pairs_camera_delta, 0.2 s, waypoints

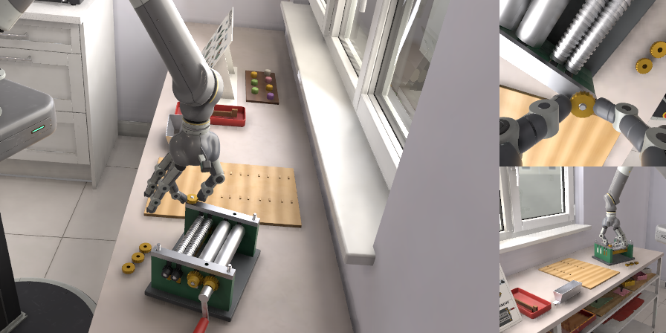R -135 65 1188, -10 83 54, -95 7 -29, 22, tips 0 -24 176, 30 99 175, 0 21 178, -30 97 176. Base. Camera 858, 10 -83 -54

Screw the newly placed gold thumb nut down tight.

position x=+0 y=+1 z=-1 rotation rx=-1.4 ry=+7.4 rz=+5.0 grip=-15 thumb thumb_x=+0 thumb_y=+17 thumb_z=-6 index index_x=+0 index_y=+0 index_z=+0 middle middle_x=+0 middle_y=-26 middle_z=-11 ring ring_x=+0 ring_y=+0 ring_z=+0
